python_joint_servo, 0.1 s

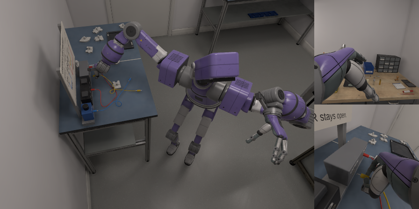R joints 38 126 -61 102 -104 52 -29, 208 -706 56, 20 -21 -96, -72 -69 1, 0, tips 19 35 106, 19 56 108, 7 45 63, -10 43 55. L joints 49 98 39 133 70 -89 101, 416 342 454, 77 -17 -62, -50 -76 -41, 96, tips 15 12 123, 21 -106 124, 4 -106 125, -13 -107 122. Torso joints 371. Base. Camera 899 146 1172, -52 -27 -81, -51 86 4
right.servo_j([0.656, 2.192, -1.072, 1.786, -1.820, 0.907, -0.498])
right.gripper.move(0.000)
right.move_thumb(0.019, 0.035, 0.106)
right.move_index(0.019, 0.056, 0.108)
right.move_middle(0.007, 0.045, 0.063)
right.move_ring(-0.010, 0.043, 0.055)
left.servo_j([0.864, 1.719, 0.685, 2.319, 1.213, -1.554, 1.763])
left.gripper.move(0.096)
left.move_thumb(0.015, 0.012, 0.123)
left.move_index(0.021, -0.106, 0.124)
left.move_middle(0.004, -0.106, 0.125)
left.move_ring(-0.013, -0.107, 0.122)
torso.move(0.371)
base.move(0.000, 0.000, 0.000)

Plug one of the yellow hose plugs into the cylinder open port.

right.servo_j([0.659, 2.196, -1.077, 1.795, -1.836, 0.902, -0.477])
right.move_thumb(0.019, 0.041, 0.103)
right.move_index(0.020, 0.050, 0.105)
right.move_middle(0.007, 0.044, 0.063)
left.servo_j([0.864, 1.718, 0.685, 2.319, 1.213, -1.555, 1.762])
